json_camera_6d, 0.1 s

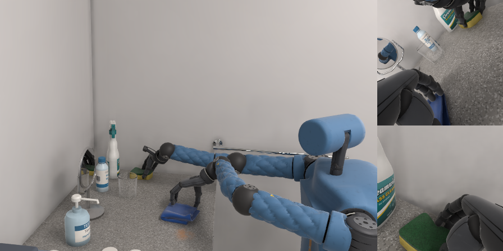R -207 219 1769, -51 81 31, -3 -37 93, 47, tips 16 12 124, 26 76 125, 6 74 125, -15 69 121. L -13 309 1494, -22 96 18, 95 25 -17, 70, tips 17 -3 124, 27 -90 125, 6 -90 125, -16 -90 121. Camera 737, 5 -96 -28
{"right": {"position": [-0.207, 0.219, 1.769], "rotation": [-0.861, -0.462, -0.213, -0.030, -0.371, 0.928], "gripper": 0.047, "thumb": [0.016, 0.012, 0.124], "index": [0.026, 0.076, 0.125], "middle": [0.006, 0.074, 0.125], "ring": [-0.015, 0.069, 0.121]}, "left": {"position": [-0.013, 0.309, 1.494], "rotation": [0.204, -0.134, 0.970, 0.953, 0.252, -0.166], "gripper": 0.070, "thumb": [0.017, -0.003, 0.124], "index": [0.027, -0.090, 0.125], "middle": [0.006, -0.090, 0.125], "ring": [-0.016, -0.090, 0.121]}}

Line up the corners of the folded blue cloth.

{"right": {"position": [-0.207, 0.219, 1.769], "rotation": [-0.861, -0.462, -0.213, -0.030, -0.371, 0.928], "gripper": 0.031, "thumb": [0.017, 0.017, 0.124], "index": [0.026, 0.073, 0.124], "middle": [0.006, 0.072, 0.125], "ring": [-0.015, 0.068, 0.121]}, "left": {"position": [-0.014, 0.311, 1.494], "rotation": [0.204, -0.134, 0.970, 0.953, 0.252, -0.166], "gripper": 0.070, "thumb": [0.017, -0.004, 0.124], "index": [0.027, -0.089, 0.125], "middle": [0.006, -0.090, 0.125], "ring": [-0.016, -0.090, 0.121]}}
